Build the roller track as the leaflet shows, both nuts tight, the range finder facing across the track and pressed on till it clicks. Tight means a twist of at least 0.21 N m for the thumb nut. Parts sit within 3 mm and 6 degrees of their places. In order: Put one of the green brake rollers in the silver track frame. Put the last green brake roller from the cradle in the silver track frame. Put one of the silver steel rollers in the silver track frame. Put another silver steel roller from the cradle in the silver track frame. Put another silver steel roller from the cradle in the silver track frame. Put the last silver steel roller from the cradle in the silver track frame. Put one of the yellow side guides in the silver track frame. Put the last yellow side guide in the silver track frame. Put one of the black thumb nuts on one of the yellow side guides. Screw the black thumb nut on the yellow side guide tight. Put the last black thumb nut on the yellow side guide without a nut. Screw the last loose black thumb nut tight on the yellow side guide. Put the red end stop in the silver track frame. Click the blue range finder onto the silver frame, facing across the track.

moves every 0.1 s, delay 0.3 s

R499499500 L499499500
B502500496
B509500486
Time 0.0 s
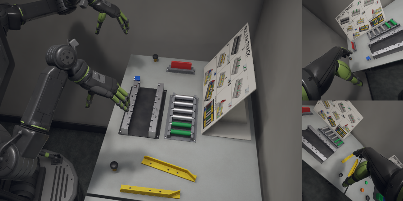C543 R466679432501600500600499506096t515488623i521606624m504606625r487607622l472604602e411673374 L460683542500600500400500494096t515512623i521394624m504394625r487393622l472396602e402680593

B518500471
B526500458
B533499446
B538499437
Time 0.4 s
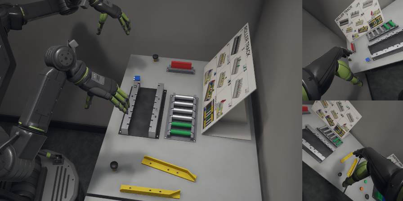C543 R466679429501600500600499503096t515488623i521606624m504606625r487607622l472604602e411673373 L463682538501600500400501497096t515512623i521394624m504394625r487393622l472396602e406680592

B542498431
B544498427
B545498427
B543498429
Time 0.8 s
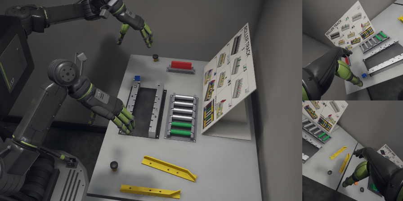C543 R471680408501600500599499486096t515488623i521606624m504606625r487607622l472604602e406673364 L487683516500600500401500514096t515512623i521394624m504394625r487393622l472396602e436680580

B540498434
B535499442
B529500453
B521500466
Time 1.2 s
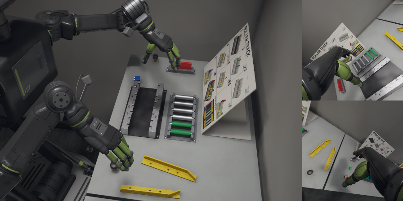C543 R471680381500600500594500465096t515488623i521606624m504606625r487607622l472604602e398673351 L510683483500600500406500535096t515512623i521394624m504394625r487393622l472396602e474679556

B512500479
hold
hold
hold
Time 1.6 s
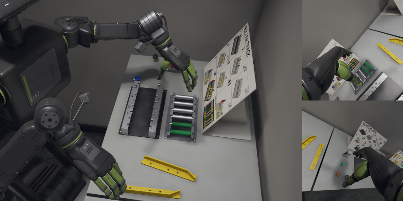C543 R468680365501600500588499453096t515488623i521606624m504606625r487607622l472604602e391673344 L520683461500600500412500547096t515512623i521394624m504394625r487393622l472396602e496679536

hold
hold
hold
hold
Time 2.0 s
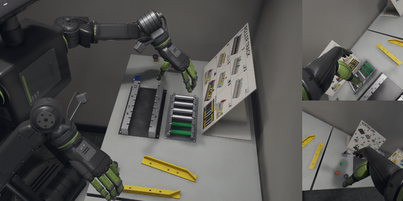C543 R467679365501600500588499452096t515488623i521606624m504606625r487607622l472604602e390673344 L519682461501600500412501547096t515512623i521394624m504394625r487393622l472396602e498679534

hold
hold
hold
hold
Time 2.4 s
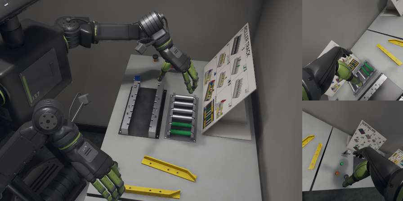C543 R467680364501600500588499452096t515488623i521606624m504606625r487607622l472604602e390673344 L520683460500600500412500547096t515512623i521394624m504394625r487393622l472396602e498680534

R500494500e501495500 L499494500e500495499
R499486501e501487500 L499486500e500487499
R499478501e501480500 L499478501e500480500
R499473501e502477500 L499474501e500476498
R499473501e502476500 L499473501e500475498
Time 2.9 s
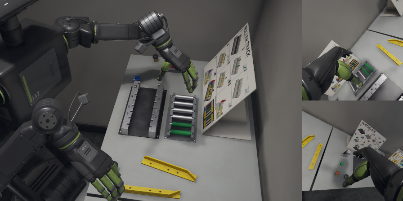C543 R467679364501600500588499452096t515488623i521606624m504606625r487607622l472604602e390673344 L520682460500600500412500547096t515512623i521394624m504394625r487393622l472396602e498679534

R499474501e501476500 L499473501e500476498
R499476501e501477500 L499475501e500477499
R499477501e500478500 L499478500e500478500
R499477501e500478500 L499478501e500478500
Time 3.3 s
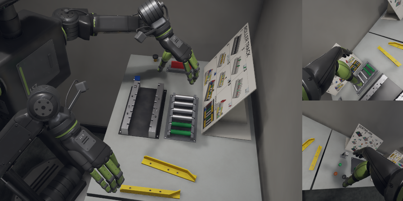C543 R467668364501600500588499452096t515488623i521606624m504606625r487607622l472604602e391663344 L520672460500600500412500547096t515512623i521394624m504394625r487393622l472396602e498669534

R499478501e500479500 L499478501e500479500
R499482501e499482500 L499481501e500481501
R499489500e498487500 L499489501e499487502
hold
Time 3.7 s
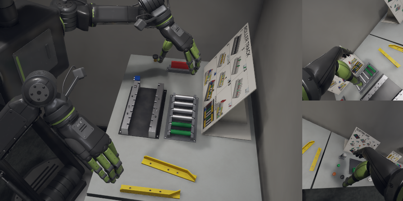C543 R467658364501600500588499452096t515488623i521606624m504606625r487607622l472604602e391653344 L520662460500600500412500547096t515512623i521394624m504394625r487393622l472396602e498659533

hold
hold
hold
hold
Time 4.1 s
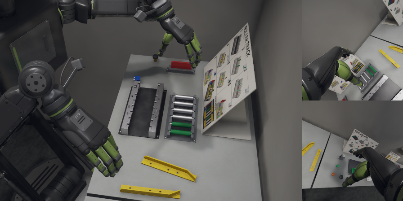C543 R468653364501600500588499452096t515488623i521606624m504606625r487607622l472604602e390647344 L520656460500600500412500547096t515512623i521394624m504394625r487393622l472396602e498653534

hold
Li501500500r500507501l500501500
Li502500500m501500500r500533498l502518507
Lm502500500r502561474l505549500
Li502500500r502554453l507562474
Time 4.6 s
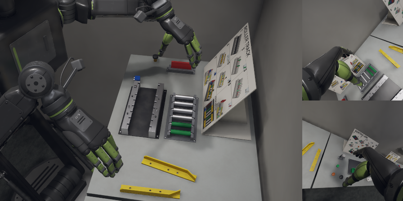C543 R467653364501600500588499452096t515488623i521606624m504606625r487607622l472604602e390647344 L520657460500600500412500547096t515512623i521394624m504394625r487393622l472396602e498653534

Lr504530452l505543455
Lr502507473l503514462
Lr500501492l501500480
Lr500500495
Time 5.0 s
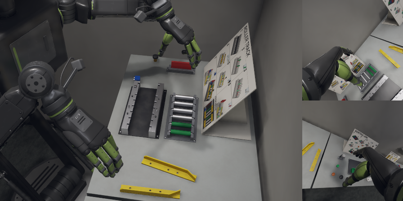C543 R468653364501600500588499452096t515488623i521606624m504606625r487607622l472604602e390647344 L520657460500600500412500547096t515512623i523395624m506394625r489454597l475446601e498653534

L499501500500501500500t500490501i500514501m500511500l501500496
L500507500500504500500t500488501i500515501m500512500e498502507
L501516500500508500500t500486501i500513500m500512500e496507514
L502526500500513500500t500488500i500511500m500512500e494513516
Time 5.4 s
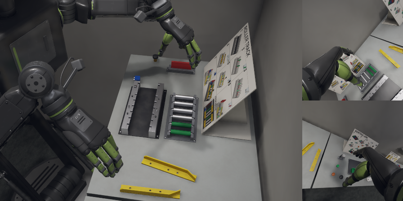C543 R467653364501600500588499452096t515488623i521606624m504606625r487607622l472604602e390647344 L520657460500600500412500547096t515512623i524395624m506394625r490460570l479461561e498653534

L503537499500518500500t500487500i500512500m500512500
L505546499499524500500t500488500i500512500m500512500
L505554498499528500500t500489500i500512500m500512500
R499499501 L506558498499529500500t500490500i500512500m500512500
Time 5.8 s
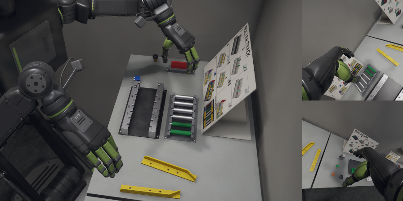C543 R467654364501600500588499452096t515488623i521606624m504606625r487607622l472604602e390647344 L521664460500600500418500558071t515497624i524412625m506409625r490460567l479461559e496656539

L506560497499529500500t500491500i500505500m500512500
L506560497499530500500t500491500i500505500m500505500
L506560497500530500500t500497500i500503500m500505500
L506559497500530500500t500496500
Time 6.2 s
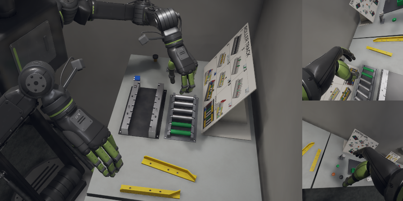C543 R468653364501600500588499452096t515488623i521606624m504606625r487607622l472604602e390647344 L523687459500600500447500585041t515483624i524428626m506425625r490460567l479461559e491667547

L505555497499527499500t500497499i500502499m500503499r500500499
L504547498499522499500t501490498i499505499m500505498r500500498l500500498
L502536499500516499500t500498500i500501500m500501500r500500499l500501500
L501523500500509499500t500495499i499503500m500503500r500499498l500500499
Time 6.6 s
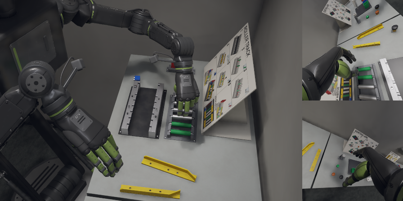C543 R467653364501600500588499452096t515488623i521606624m504606625r487607622l472604602e390647344 L527714457499600501489499599028t515476625i524433626m506433626r490460567l479461559e488676544

L500512500500504499500t499504501i500497500m500498501r500499501l500500501
L499504500i500498500
Lr500500501
L500499501
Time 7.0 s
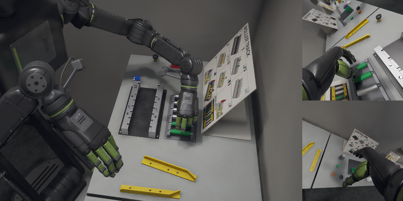C543 R468653364501600500588499452096t515488623i521606624m504606625r487607622l472604602e390647344 L528731456500600500514500599019t515470624i523436625m506435625r490460565l479461559e487682538

hold
hold
hold
hold
hold
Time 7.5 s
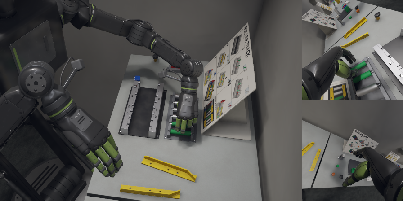C543 R467653364501600500588499452096t515488623i521606624m504606625r487607622l472604602e390647344 L528732456500600500515500599024t515473624i523434625m506434625r490460566l479461559e487682537

L498498501
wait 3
L499503501
L499509501499500500500
L500514501
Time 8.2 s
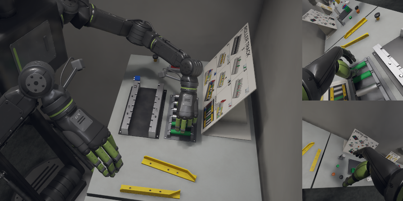C543 R467653364501600500588499452096t515488623i521606624m504606625r487607622l472604602e390647344 L528732456500600500515500599024t515473624i523434625m506434625r490460566l479461559e487682538

L500515501
L499511500
L499507500
L499504500500500500500
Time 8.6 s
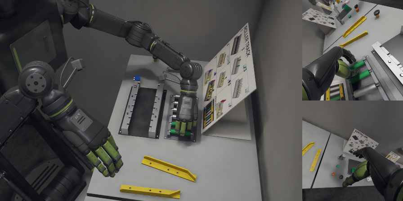C543 R467653364501600500588499452096t515488623i521606624m504606625r487607622l472604602e390647344 L528737457500600499515501599024t515473624i523434625m506434625r490460566l479461559e486684537

L499502501
hold
hold
hold
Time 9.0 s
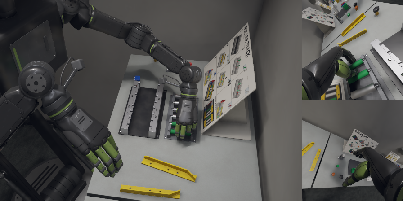C543 R467653364501600500588499452096t515488623i521606624m504606625r487607622l472604602e390647344 L528740456500600500515500599024t515473624i523434625m506434625r490460566l479461559e485685536

Lt500494500i500504500m500505500
hold
Li500504500m500505500
Lt500496500i500499500m501500500
Lt500499499i500501500m500501499
Lt501494498i500503499m500504498r500500499l500500499
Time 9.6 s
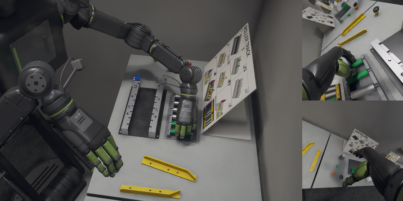C543 R467653364501600500588499452096t515488623i521606624m504606625r487607622l472604602e390647344 L528740457500600500515500599017t515469624i523437625m506437625r490460566l479461559e485685536

Lt501490497i499506499m500507498r500500497l500500497
Lt501488496i499506498m500507497l501500497
L499497500r500500497
L499492501m499507497r500500497l501499498
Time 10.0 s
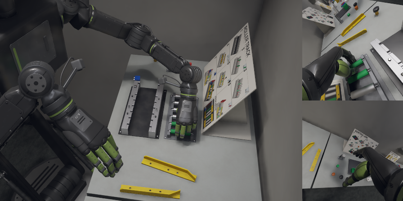C543 R467653364501600500588499452096t515488623i521606624m504606625r487607622l472604602e390647344 L528740457500600500515500599015t515467624i524437625m506437625r490460566l479461559e485685536

L498484501t501489497l500500498
L497477502r500500497l500500498e505489505
L489473506m500506498r500500497l500500498
L477474514
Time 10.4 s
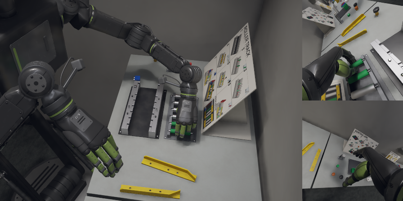C543 R467653364501600500588499452096t515488623i521606624m504606625r487607622l472604602e390647344 L528739457500600500515500599013t515466624i523438625m506439625r490460562l479460556e486685536

L463481522r500499497l500499498
L455488527
L451495529
L450499529r499499499l500499499
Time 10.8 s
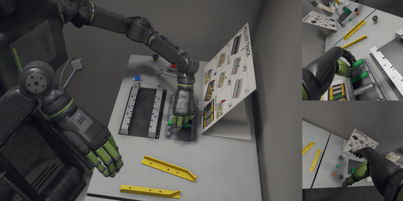C543 R468653364501600500588499452096t515488623i521606624m504606625r487607622l472604602e390647344 L523729459500600500515500599013t515466624i523438625m506439625r490460559l479460553e485681544

L455503526501500501500
L464508521
L475510515r500498499
L486509508
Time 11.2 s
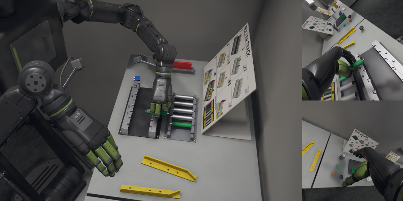C543 R467653365501600500588499452096t515488623i521606624m504606625r487607622l472604602e390647344 L503726471501600499515501599013t515466624i523438625m506439625r490459557l478459552e477676563

L493507503
L497504501
hold
hold
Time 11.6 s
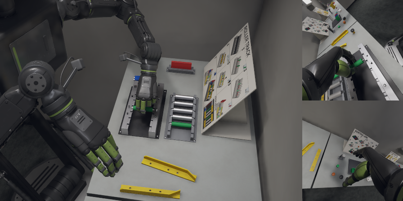C543 R467653364501600500588499452096t515488623i521606624m504606625r487607622l472604602e390647344 L492730478500600500515500599013t515466624i523438625m506439625r490457556l478458551e471672571

hold
L499499500
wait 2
L500502500500501500500
L500505499500502501500
L500505499
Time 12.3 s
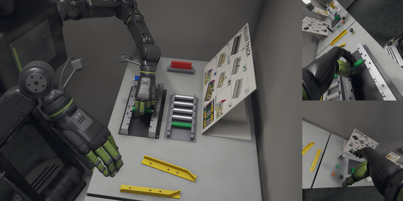C543 R468653364501600500588499452096t515488623i521606624m504606625r487607622l472604602e390647344 L491731478500600500515500599013t515466624i523438625m506439625r490457556l478458551e471672571

L500503500
L499503501
L499505501
L499505500
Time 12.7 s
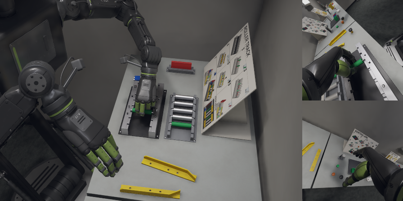C543 R468653364501600500588499452096t515488623i521606624m504606625r487607622l472604602e390647344 L491733478499600500516500599013t515466624i523438625m506439625r490457556l478458551e471673570

hold
L499501500
hold
L499500501
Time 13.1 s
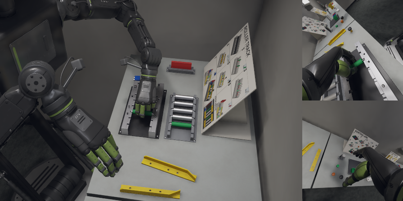C543 R467653364501600500588499452096t515488623i521606624m504606625r487607622l472604602e390647344 L491735478499600500516500599013t515466624i523438625m506439625r490457556l478458551e471674570

hold
hold
L499498500t500491497i500504499m500505498
L499497500t500497500i500501500m500502500
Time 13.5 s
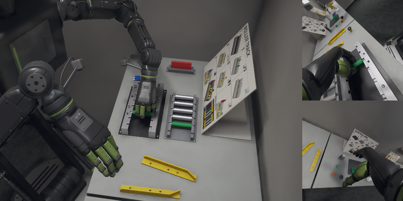C543 R468653364501600500588499452096t515488623i521606624m504606625r487607622l472604602e390647344 L491736478499600500516500599013t515466624i523438625m506439625r490457556l478458551e471675570

L499493500t500501500i500499500m500499500
L501488500t500502500i500497500m500497500
L507480498
L517476495i500499500
L534481490t500502500r500502504l500500503
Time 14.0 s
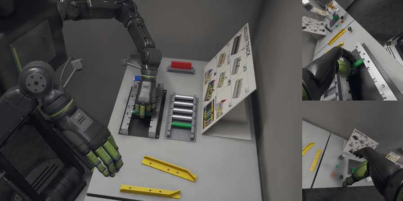C543 R468653364501600500588499452096t515488623i521606624m504606625r487607622l472604602e390647344 L491735478499600500516500599015t515467625i524438625m507438626r490457556l478458551e471674570

L549489485500500499500t500502500l500501503e520509471
L557496482r500502507l501502506
L557501482500499499500t500501500r500500504l500501503
L547507485r500500504l500500503
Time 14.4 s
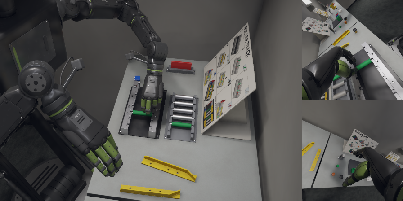C543 R467653364501600500588499452096t515488623i521606624m504606625r487607622l472604602e390647344 L500727476499600500516500599018t515469624i524436625m507436625r490457557l478458552e475674566

L537510489i500499500r500500502l500500502
L523512494r500500502
L510511498r500500502
L502507500l501500501
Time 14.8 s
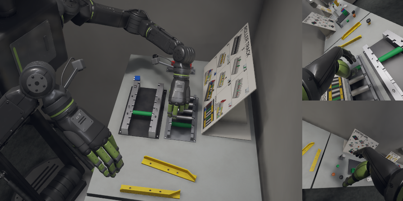C543 R468653364501600500588499452096t515488623i521606624m504606625r487607622l472604602e390647344 L524727468499600500516500599020t515471624i524436625m507436625r490459563l478460557e484679550

L500503500r500501501
Ll500501501
Ll500501501
hold
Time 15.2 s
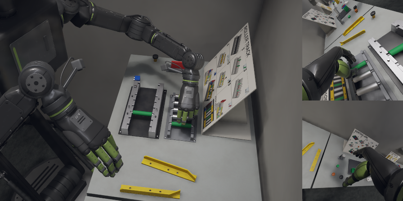C543 R467653364501600500588499452096t515488623i521606624m504606625r487607622l472604602e390647344 L530732467500600500516500599020t515471624i524435625m507436625r490459565l478460559e485680544

hold
L498504500499499500500t500502500i500499500m500498500
L498509500
L498513500
L499513500
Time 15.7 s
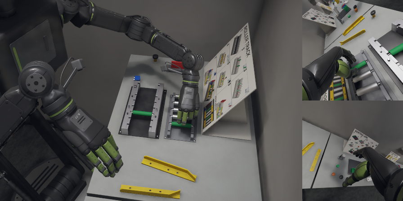C543 R467653364501600500588499452096t515488623i521606624m504606625r487607622l472604602e390647344 L530732466500600500516500599020t515471624i524435625m507436625r490460566l479461560e485681544

L499511500
L499507500
L499504500
hold
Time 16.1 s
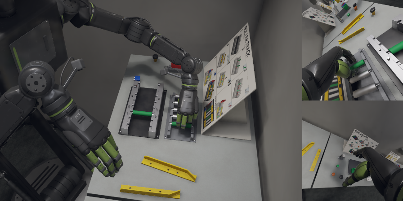C543 R467653364501600500588499452096t515488623i521606624m504606625r487607622l472604602e390647344 L530738466500600500515501599024t515472624i524434625m507434625r490460566l479461560e484683543

hold
hold
Lt500495500i500504500m500505500
hold
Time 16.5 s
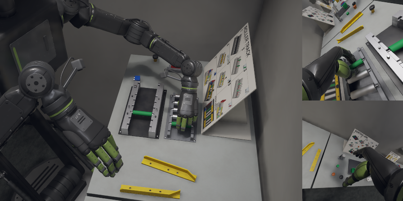C543 R467653364501600500588499452096t515488623i521606624m504606625r487607622l472604602e390647344 L530740466500600500515500599024t515473624i524434625m507434625r490460566l479461560e484684542

Li500504500m500505500
L499499501t500496500i500504500m500506500
Lt500501500i500504500m500501500
Lt501498500i499500500m499502499
Lt501493498i499502499m499504498r500500499l500499498
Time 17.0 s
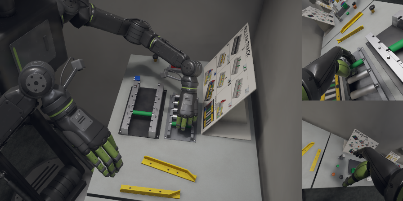C543 R467653364501600500588499452096t515488623i521606624m504606625r487607622l472604602e390647344 L530740466500600500515500599016t515469624i524438625m507438626r490460566l479461560e484684542

Lt501487496i499504498m499506497r500500497l501500497
L499497501t501487496i500505498m500507497l501500497
L499491500i499506498m500508497r500500497l501499497
L498482501r500500497l501500497
L496473504r500500497l500500498
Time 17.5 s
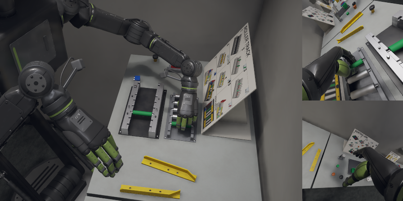C543 R467653364501600500588499452096t515488623i521606624m504606625r487607622l472604602e390647344 L530740466500600500515500599014t515467624i523439625m506439626r490460565l479461558e484684542

L487471513r500500497l500500498
L475475526e491484537
L464484538500500500500r500499497l500499498
L458491544
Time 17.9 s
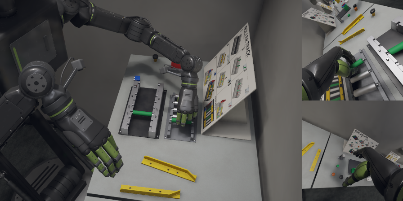C543 R468653364501600500588499452096t515488623i521606624m504606625r487607622l472604602e390647344 L529734467500600500515500599013t515467624i523439625m506439626r490460561l479461555e484682545

L456497546
L457500546r499499499l500499499
L460503541
L466506534
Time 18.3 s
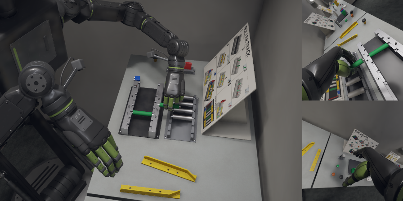C543 R467653365501600500588499452096t515488623i521606624m504606625r487607622l472604602e390647344 L516726482501600500514500599013t515467624i523439625m506439626r490459558l479460552e477673565

L475509525r500499499l500499499
L486510515
L494508506
L498504502
